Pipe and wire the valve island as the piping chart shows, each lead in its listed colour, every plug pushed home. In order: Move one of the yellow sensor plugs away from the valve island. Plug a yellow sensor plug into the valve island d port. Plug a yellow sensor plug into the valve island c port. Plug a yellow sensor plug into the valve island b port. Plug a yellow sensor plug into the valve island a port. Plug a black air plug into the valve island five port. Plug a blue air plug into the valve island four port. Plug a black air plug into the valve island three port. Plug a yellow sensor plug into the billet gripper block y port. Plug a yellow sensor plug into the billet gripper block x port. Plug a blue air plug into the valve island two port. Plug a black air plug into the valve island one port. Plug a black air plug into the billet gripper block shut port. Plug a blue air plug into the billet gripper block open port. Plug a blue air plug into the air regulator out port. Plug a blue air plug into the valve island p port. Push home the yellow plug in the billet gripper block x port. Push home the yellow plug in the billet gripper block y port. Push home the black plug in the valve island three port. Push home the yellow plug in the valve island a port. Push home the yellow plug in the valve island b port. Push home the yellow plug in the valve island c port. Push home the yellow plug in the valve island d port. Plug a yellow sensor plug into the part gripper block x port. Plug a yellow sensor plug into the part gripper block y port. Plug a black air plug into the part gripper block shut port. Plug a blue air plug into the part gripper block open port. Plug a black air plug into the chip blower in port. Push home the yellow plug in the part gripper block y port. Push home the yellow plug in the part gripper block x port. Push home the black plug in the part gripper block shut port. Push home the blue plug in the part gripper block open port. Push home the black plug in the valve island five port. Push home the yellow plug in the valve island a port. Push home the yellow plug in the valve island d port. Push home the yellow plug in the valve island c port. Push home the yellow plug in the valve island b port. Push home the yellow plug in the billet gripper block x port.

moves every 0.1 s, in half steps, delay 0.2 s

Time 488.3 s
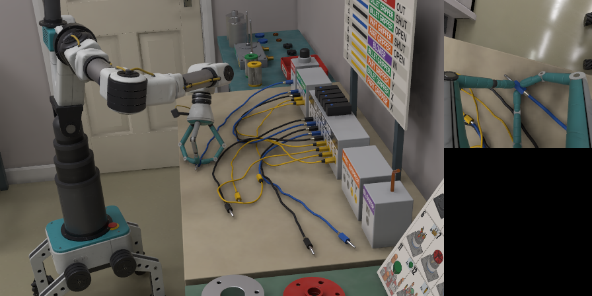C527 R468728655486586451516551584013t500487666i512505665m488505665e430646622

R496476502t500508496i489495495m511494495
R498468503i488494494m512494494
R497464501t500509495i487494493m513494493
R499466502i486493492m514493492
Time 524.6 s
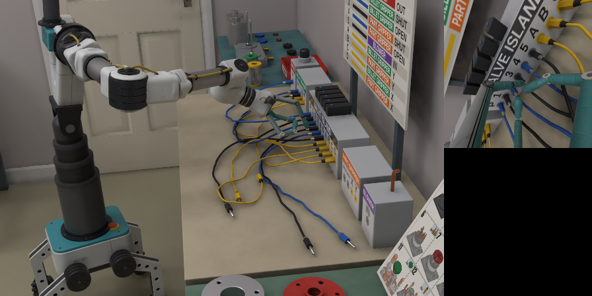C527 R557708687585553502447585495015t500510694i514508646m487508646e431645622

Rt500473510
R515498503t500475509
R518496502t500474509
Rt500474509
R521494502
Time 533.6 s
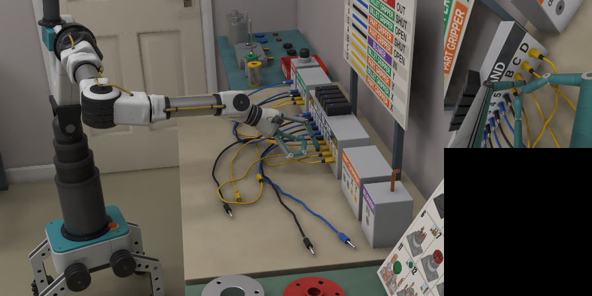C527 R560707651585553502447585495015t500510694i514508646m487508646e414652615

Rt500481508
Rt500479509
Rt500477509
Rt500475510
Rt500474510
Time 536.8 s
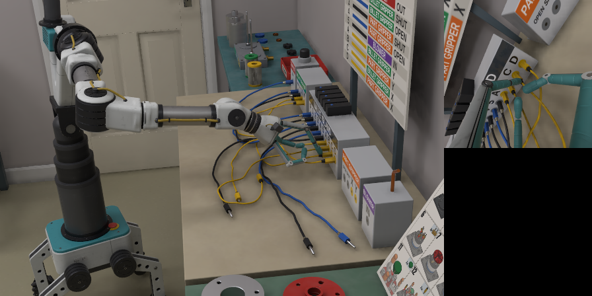C527 R559709642585552502448585495010t500503699i514508646m487508646e410653614

R518494505
R518494505t500490504
R518496505t500488505
Rt500485506
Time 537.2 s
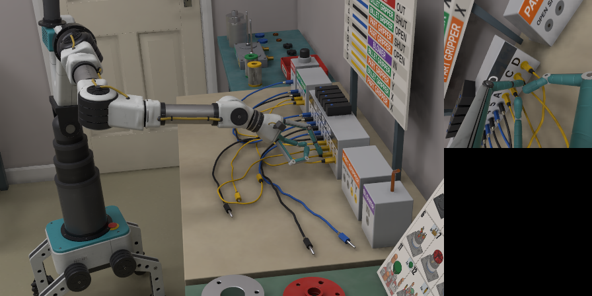C527 R561708642585553502447585495015t500510695i514508646m487508646e412652614

Rt500482508
R511498505t500480509
Rt500478510
Rt500476510
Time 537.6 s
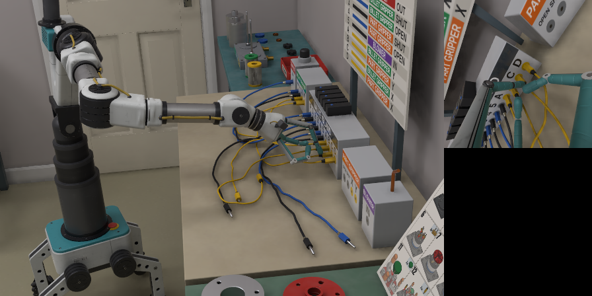C527 R562707642585553502447585495016t500512693i514508646m487508646e413652615

Rt500474511
hold
Rt500473510
R516498506t500473510
R517498507t500472510
hold
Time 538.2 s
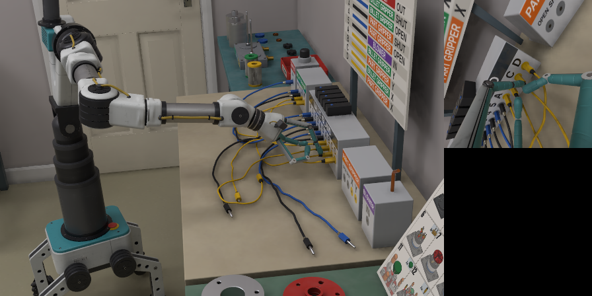C527 R561707642584554502447584495015t500510694i514508646m487508646e413652614

R520498506
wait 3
R513498506
R506498506
R495496504
R486492503
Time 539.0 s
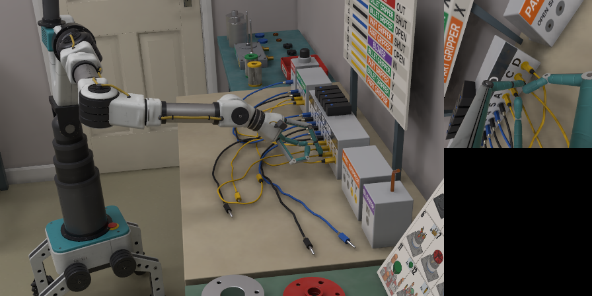C527 R561708642584554502446584495014t500509694i514508646m487508646e413652615

R479484498
R478480493t500478508
R481486475t500506499e474514495
R487488458t500515496
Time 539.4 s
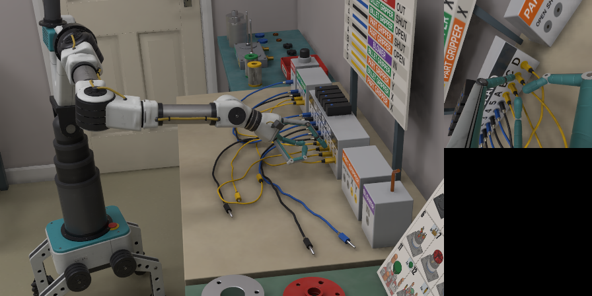C527 R559707641585553503448585495019t500484704i514508646m487508646e409653614

R496498456t500516495
R500508464t500509497
R501514481
R503514495
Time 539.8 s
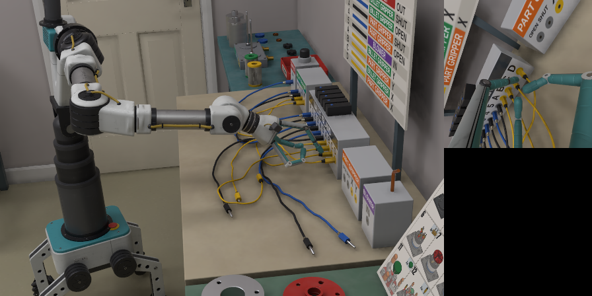C527 R558706634585553503447585495010t500498700i514508646m487508646e406655613

R505510503
R508504506
R511498505
R513494506
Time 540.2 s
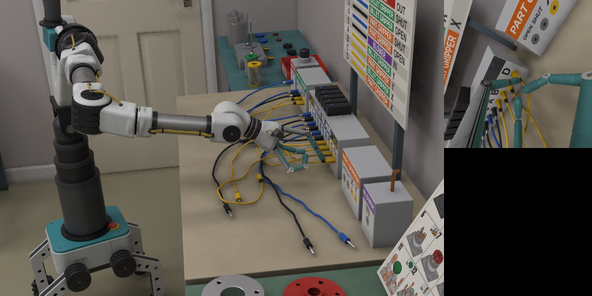C527 R559709632585552503448585495008t500500700i514508646m487508646e407654613

R514494507
R514492507t500496502
R517492507t500493503
R520492506
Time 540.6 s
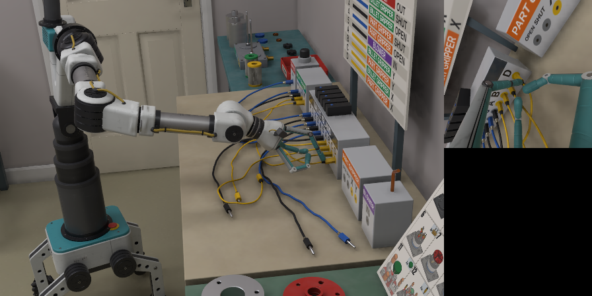C527 R561708632585553502448585495012t500506697i514508646m487508646e409654614

R520494506t500489505
R517496507t500484507
Rt500481509
Rt500479510
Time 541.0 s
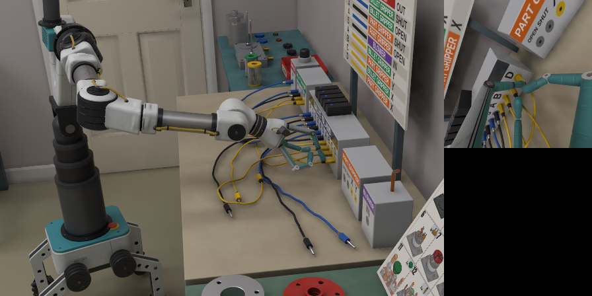C527 R562707632585553502447585495017t500513693i514508646m487508646e411653614

Rt500478510
Rt500476511
Rt500475511
Rt500474511
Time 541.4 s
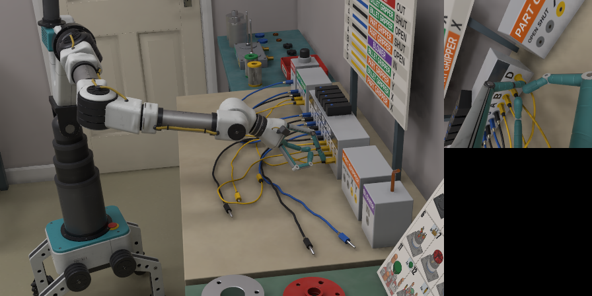C527 R562707632585553502447585495016t500512694i514508646m487508646e411653614

Rt500475510
Rt500474510
R510500507t500473510
R504500505t500472510
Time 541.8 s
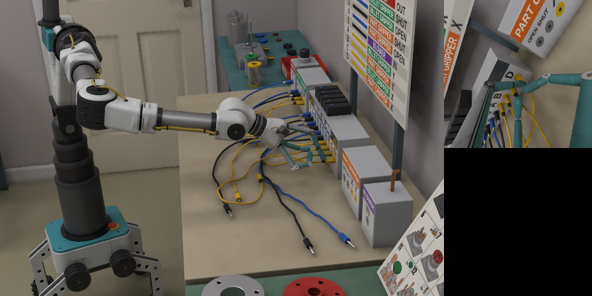C527 R562707632585553502447584495015t500511695i514508646m487508646e411653614

R492500504t500472510
R483494503t500472509
R473480504t500474508
R466466504
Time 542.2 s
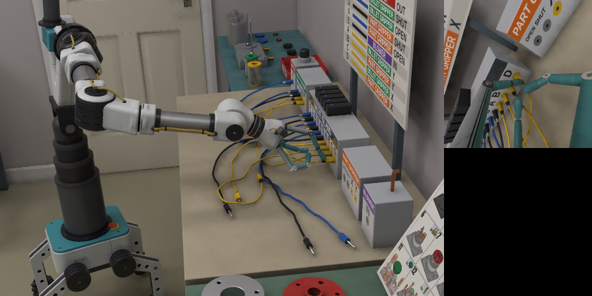C527 R560708632584554502447584495010t500504699i514508646m487508646e410653614

R460466502t500510497e461518493
R466466501t500518495e466514494
R481474504t500517495
hold
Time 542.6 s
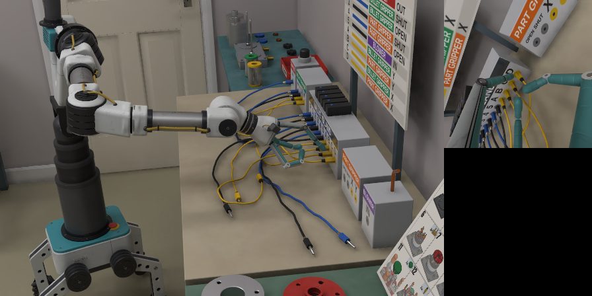C527 R555704632585552502448585495017t500487704i514508646m487508646e404654612

Rt500503499
R495496504
hold
hold
hold
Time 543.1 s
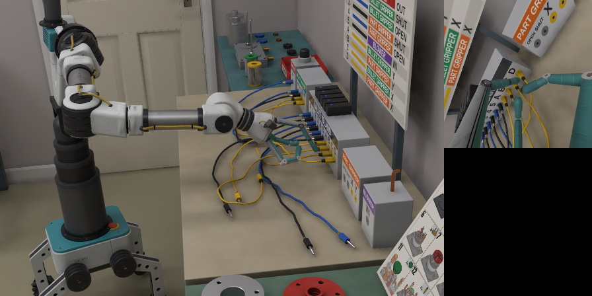C527 R554702632585552502448585495008t500500700i514508646m487508646e401656612

R489490502
R481484504
R468476505502504501500
R458472505502510504500
R451472513503516507500
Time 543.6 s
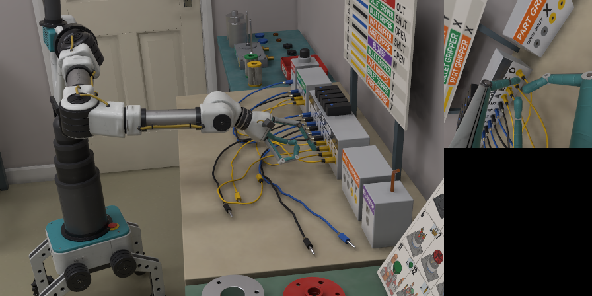C527 R552701632585552502448585495008t500500700i514508646m487508646e400656612

R447474515503524509500
R447480518504530512500
R450486517503536514500
R452490518504538515500
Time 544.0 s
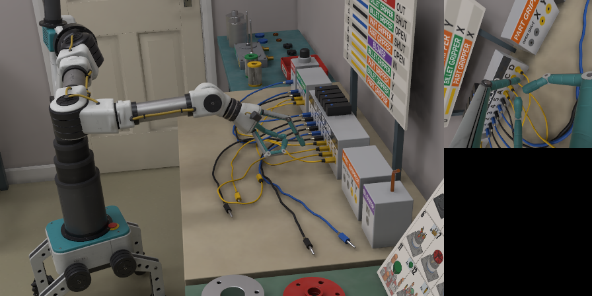C527 R544697633583556495444583503008t500500700i514508646m487508646e394656611

R453490519504540515500e522500503
R452492518504540515500e530500506
R452492518503540517500e537494503
R453492519503540517500e542488502
